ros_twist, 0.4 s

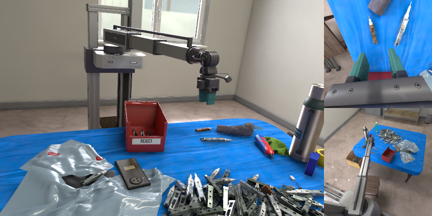R 894 254 891, 11 3 -99, 99 9 12, 44. Base. Camera 1788 -344 1223, -86 37 -34, 36 93 9

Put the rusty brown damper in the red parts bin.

twist: {linear: {x: 0.000, y: 0.000, z: -0.100}, angular: {x: 0.00, y: 0.00, z: 0.00}}
gripper: {position: 0.044}
cmd_vel: {linear: {x: 0.000, y: 0.000}, angular: {z: 0.000}}
